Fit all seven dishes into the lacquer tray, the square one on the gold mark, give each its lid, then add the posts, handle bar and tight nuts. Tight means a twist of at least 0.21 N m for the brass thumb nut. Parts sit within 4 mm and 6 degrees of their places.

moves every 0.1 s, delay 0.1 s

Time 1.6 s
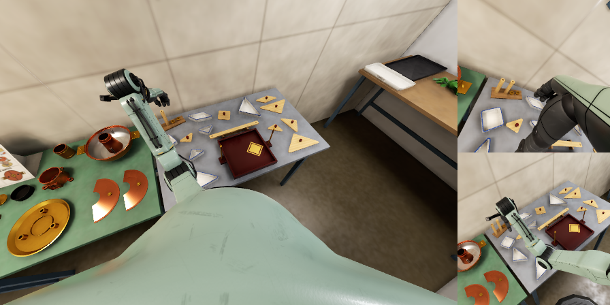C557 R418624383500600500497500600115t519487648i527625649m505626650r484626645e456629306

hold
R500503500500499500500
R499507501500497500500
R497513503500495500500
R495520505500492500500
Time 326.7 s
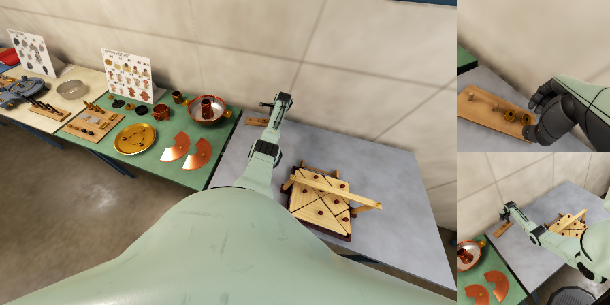C557 R572678432500600500529500596036t520528649i531583650m508583650r487548579e532617323

R501502500
R501503501
R501504502
R501505502
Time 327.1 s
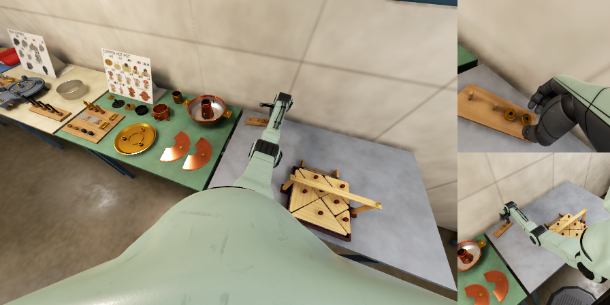C557 R572679432500600499529501596036t520528649i531583650m508583650r487548579e533616324

R502506502
R502505502
R501504501
R501504501
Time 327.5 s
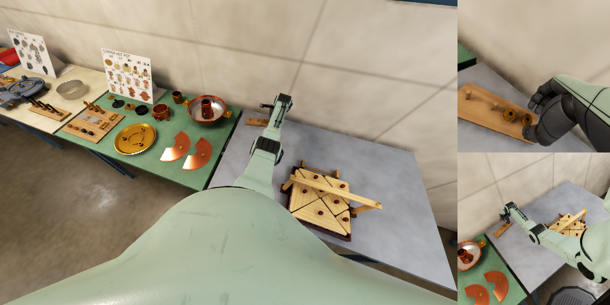C557 R573681433500600499529501596036t520528649i531583650m508583650r487548579e533614325

hold
hold
hold
R500502500
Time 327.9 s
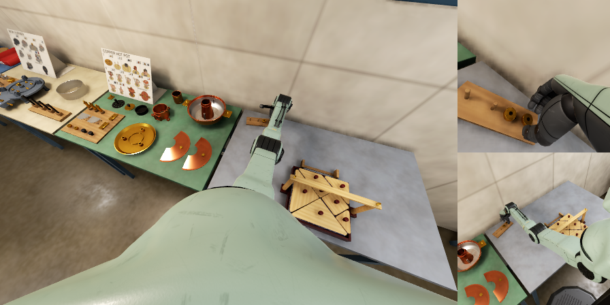C557 R573682434500600499529501596036t520528649i531583650m508583650r487548579e534613325

R500508500e500508499
R500512500e500515499
R500512500e500515499
R500506501
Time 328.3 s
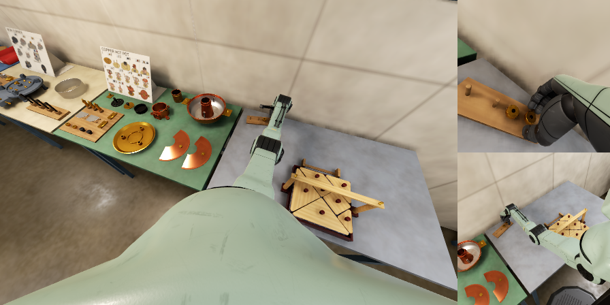C557 R573682434500600499529500596036t520528649i531583650m508583650r487548579e534613325

hold
hold
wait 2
Rt500504500i500497500m500497500
Rt500506500i500495500m500495500
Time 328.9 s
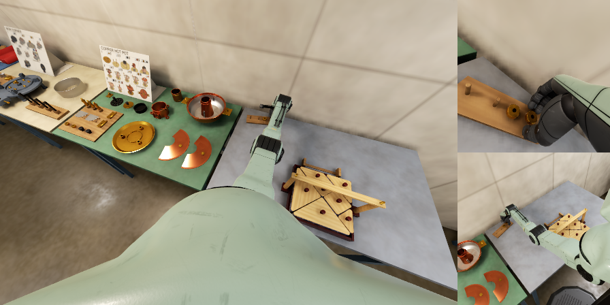C557 R573682434500600499529501596036t519528649i531583650m508583650r487548579e534613326

Ri500495500m500495500
Rt500506500i500495500m500495500
Rt500505500i500495500m500495500
Rt500506500i500495500m500495500
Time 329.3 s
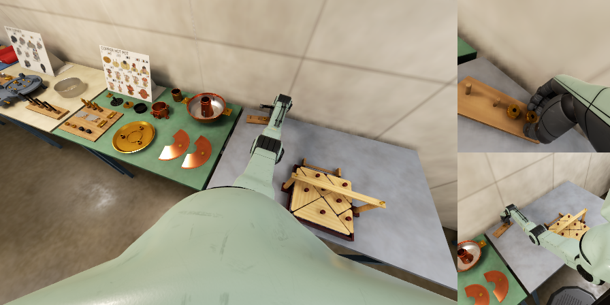C557 R573682434500600499529501596025t519533649i531578650m508578650r487548579e534613326

Rt500502500i500499500m500499500
R500501500t500508498i499497499m500498499r500500499
Rt501513496i499495498m500495497r500500497
Rt501517495i499492498m499493497r500500496
hold
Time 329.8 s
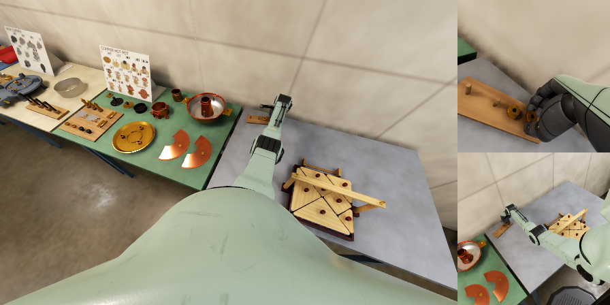C557 R573682434500600499529501596021t519536649i531575650m508575650r487548578e534613326

R500499500t502516495i498491497m500492497r500500497
R500496500r500500497e500497499
R500490500r500500497e500490500
R500484500r500501497e500484500
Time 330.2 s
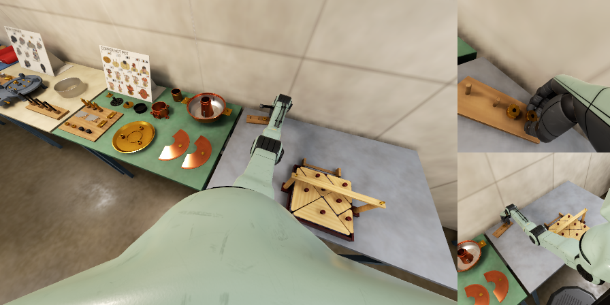C557 R573682433500600499529501596019t519537648i531575650m508574650r487549574e534613325

R500480500e500482500
R500476500r500501497e500482499
R500476500e500482499
R500479500r500501497e500482499
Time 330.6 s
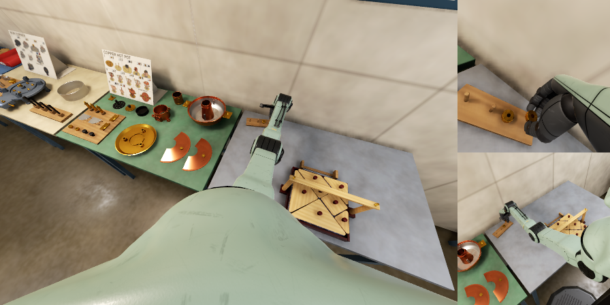C557 R573681434500600500529500596019t519537648i531575650m508574650r487550571e534613325

R500482500e500482500
R499483500e500482500
R499483500r500501499e500481500
R500481500e500481499
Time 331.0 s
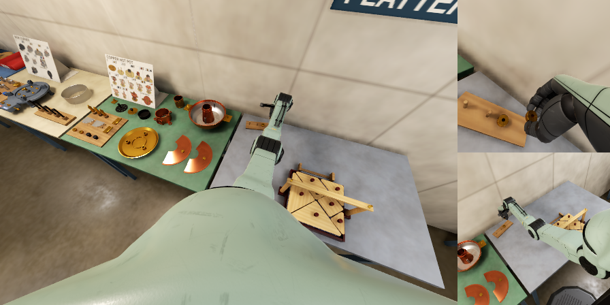C557 R573680434500600499529500596019t519537648i531575650m508574650r487551568e533614325

R500480500e500481499
R500481500e500481499
R500482500e500481500
R500482500e500482500
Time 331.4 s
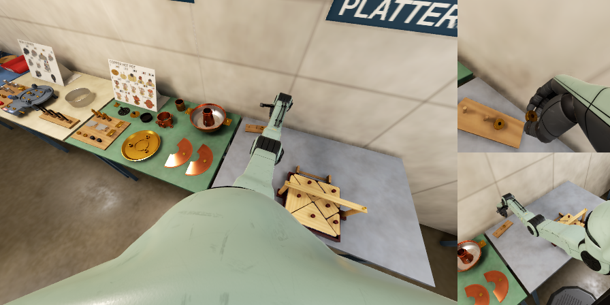C557 R573680434500600500529500596019t519537648i531575650m508574650r487551567e533614325

R500482500e500482499
R500481500e500482499
R500481500e500482499
R500482500e500482499
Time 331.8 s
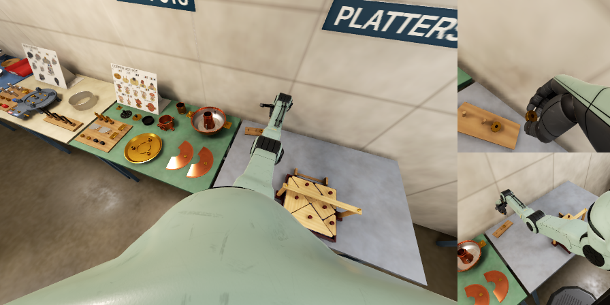C557 R573680434500600500529500596019t519537648i531575650m508574650r487551567e533614325

R500483499e500482499
R500481500e500481499
R500481500e500481500
R500482500e500481500
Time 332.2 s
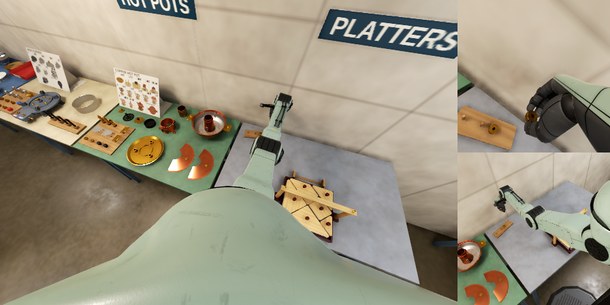C557 R573680434500600500529500596019t519537648i531575650m508574650r487551567e534613325

R500482500e500481500
R500483500e500481500
R499488500e500481500
R499494500t504516496e500488500
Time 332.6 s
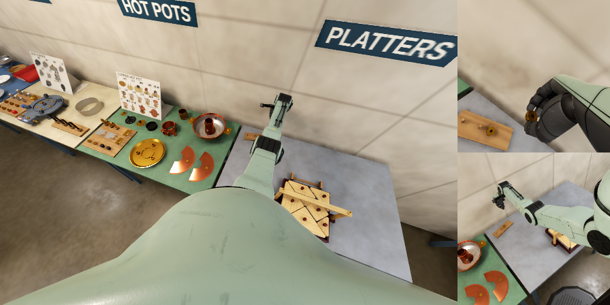C557 R573681434500600500529500596019t519537648i531575650m508574650r487551567e534613325

Re500497500
hold
hold
hold
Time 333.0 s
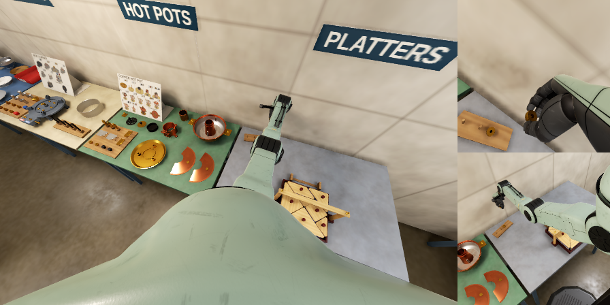C557 R573682434500600499529500596019t520537649i531575650m508574649r487551567e534613325

R501499499500499500500
R502499495
R505499490500499500500
R509500483500497500500t501516496
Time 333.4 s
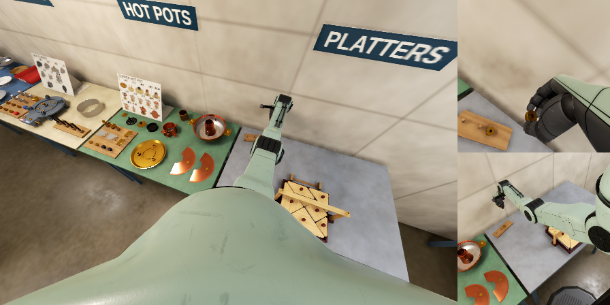C557 R573682433500600500528500596019t521537649i531575650m508574649r487551567e534614325

R513500476500496500500
R517501468500495500500
R519500461500494501500
R520501457500494501500
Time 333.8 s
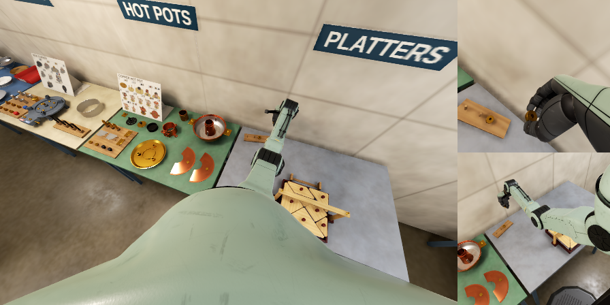C557 R579682423501600500522500597019t520537649i531575650m508574649r487551567e535624316

R520502456500494500500
R522502457499493500500
R523501459499493501500
R523501458499493501500
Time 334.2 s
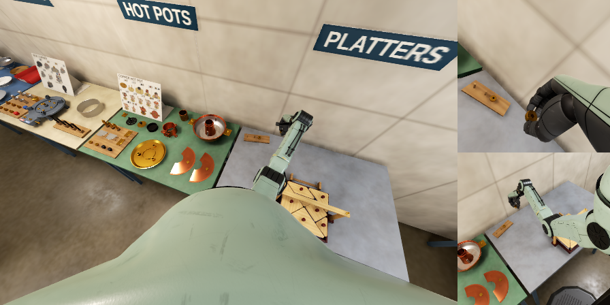C557 R588683404501600501513499599019t520537649i531575650m508574649r487551567e538635303

R523501456499493501500
R522500457499493500500
R521500458499494500500
R522501457499494501500
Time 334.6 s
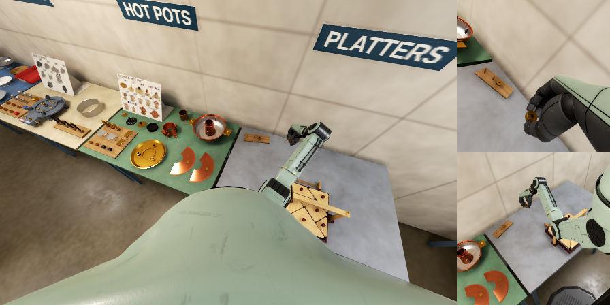C557 R597683386501600501502499600019t520537649i531575650m508574649r487551567e542640292

R523501455499493501500
R523501455499493500500
R522501456499493500500
R522500456499493501500
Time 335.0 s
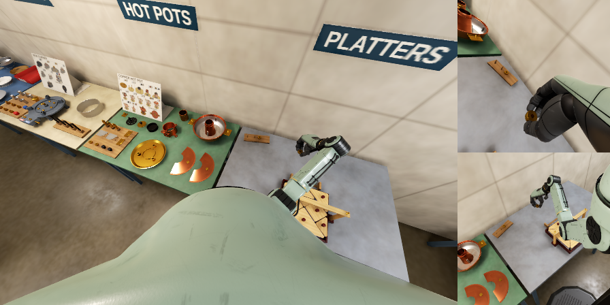C557 R607683367501600501492499600019t520537649i531575650m508574649r487551567e546642283

R523500457499493501500
R525499457499494501500
R525498456499494500500
R525499456499493500500
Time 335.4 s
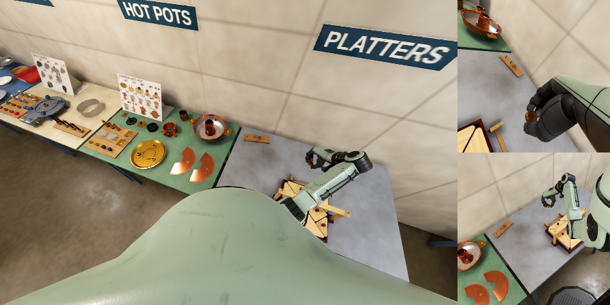C557 R617683348500600500482500598019t520537649i531575650m508574649r487551567e552642276

R524501456499493500500
R523502456500493500500
R522502456500493500500
R523501456499494500500
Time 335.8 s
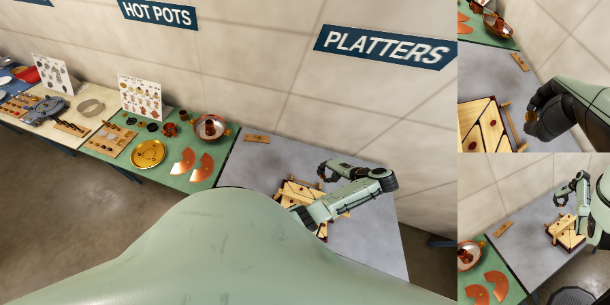C557 R627684329501600501472500596019t520537649i531575650m508574649r487551567e560639269

R523501455499494501500
R524500457499493500500
R524500459499493500500
R522503461499494500500
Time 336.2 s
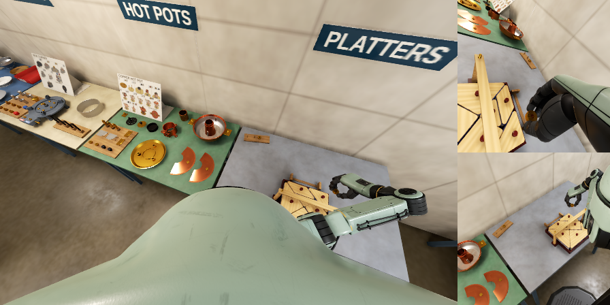C557 R638684309500600501462499593019t520537649i531575650m508574649r487551567e569633262

R520507463499495500500
R516508470499496500500
R512506477500496500500
R508504484
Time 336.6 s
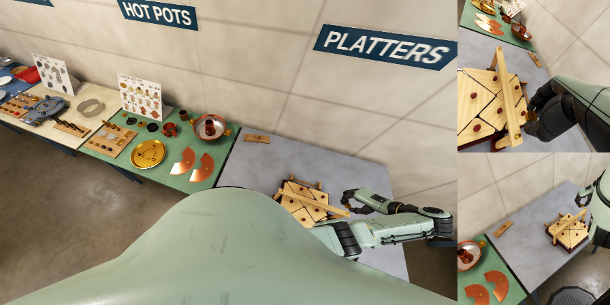C557 R645686295500600500455500589019t520537649i531575650m508574649r487551567e578624256

R505502490499499499500
R502501496499499499500
hold
R500499500
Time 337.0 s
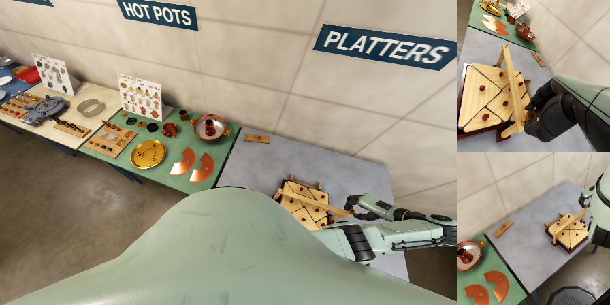C557 R649688289500600500452500588019t520537649i531575650m508574649r487551567e581620254

hold
R500500500
R500503499
R501504499t501516495i499491498m499494498
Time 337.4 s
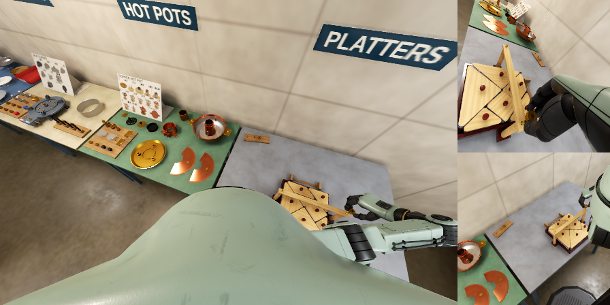C557 R649688289500600500452500588019t520537649i531575650m508574649r487551567e581620254

R501504498
R501504498
hold
hold
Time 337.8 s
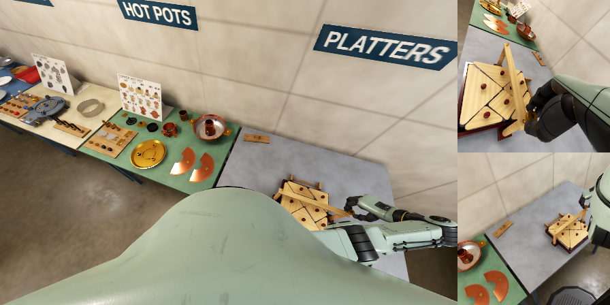C557 R649690288500600500452500588018t519537649i531575650m508574650r487551567e582619254

hold
R499501500
R499503500
R500504500e500504500
hold
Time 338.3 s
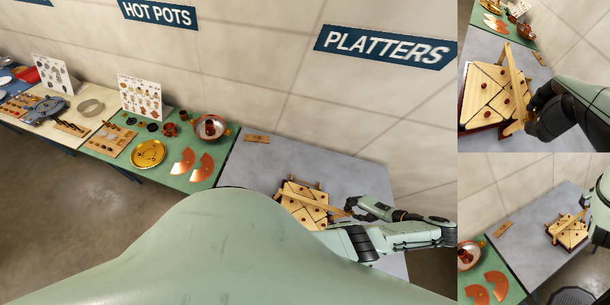C557 R649691288500600500452500588018t519537649i531575650m508574650r487551567e582619254

hold
hold
hold
hold
R500502500
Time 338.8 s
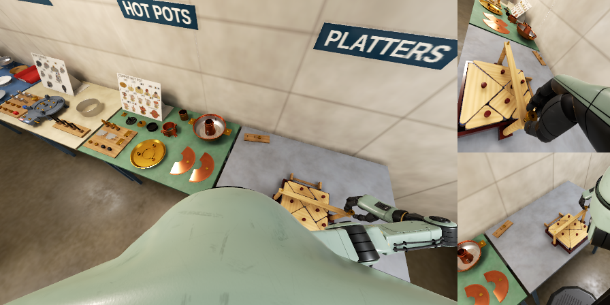C557 R649691288500600500452500588018t519538648i531575650m508574650r487551567e582619254

R500503500e500504500
R500503500
hold
hold
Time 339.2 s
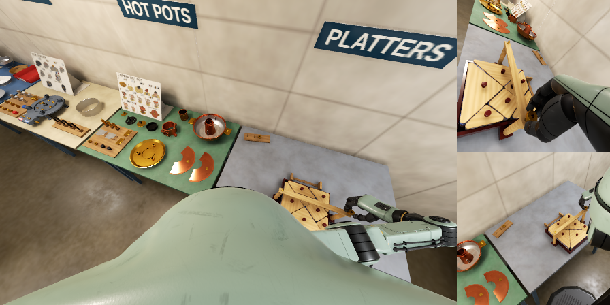C557 R649691288500600500452500588018t519538648i531575650m508574650r487551567e582619254

Rt503514496i498490497m500493497
hold
hold
R500501500
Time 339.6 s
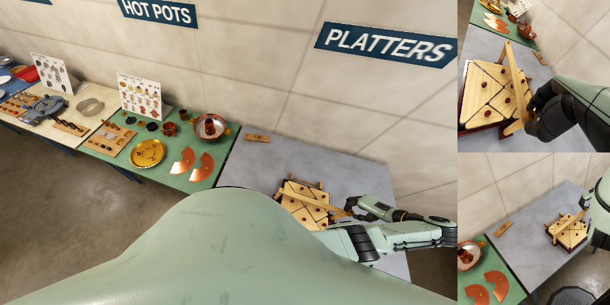C557 R649691288500600500452500588018t519537649i531575650m508574650r487551567e583619254

R500504500e499505500
R500504500e499507500
R500502500
R500500500
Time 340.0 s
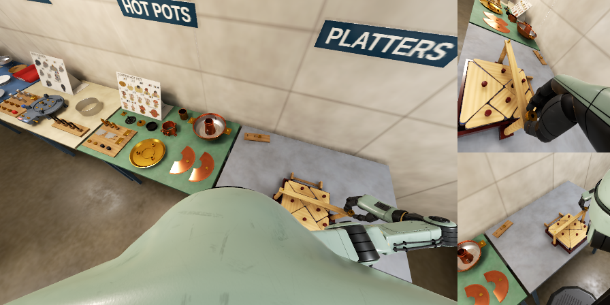C557 R649691288500600500452500588018t519537649i531575650m508574650r487551567e582619254

hold
hold
hold
R500501500
R500502500
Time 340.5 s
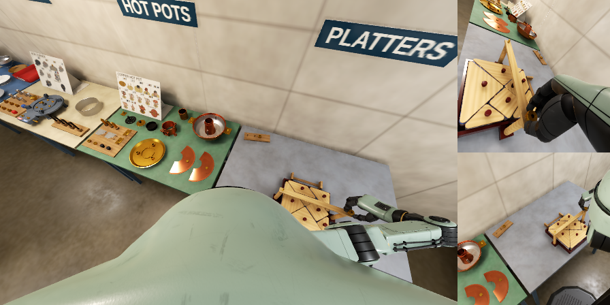C557 R649691288500600500452500588018t519537649i531575650m508574650r487551567e582619254

hold
hold
R500502500500504500500
R500502500500508500500
